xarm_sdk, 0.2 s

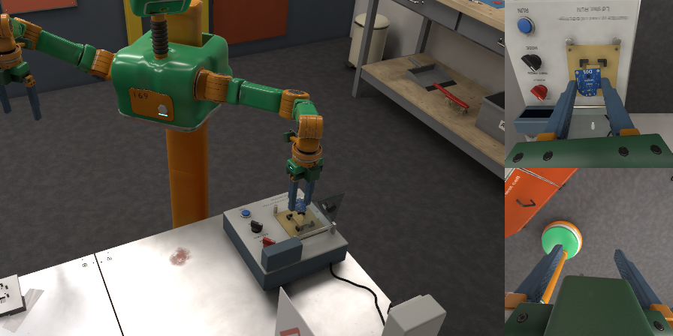R 346 -252 284, 0 0 -100, 0 -100 0, 80. L 276 477 141, 1 -1 -100, -76 65 -1, 37. Camera 1234 626 986, -76 -22 -61, -31 95 4
right.set_servo_cartesian([346.3, -251.5, 284.2, 180.0, 0.1, 0.0])
right.set_gripper_position(850)
left.set_servo_cartesian([275.6, 476.6, 140.7, -179.5, 0.0, -130.6])
left.set_gripper_position(396)

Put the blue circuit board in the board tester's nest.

right.set_servo_cartesian([346.5, -251.9, 284.2, 180.0, 0.0, 0.0])
left.set_servo_cartesian([271.4, 483.7, 133.1, -179.5, -0.1, -133.6])
left.set_gripper_position(368)
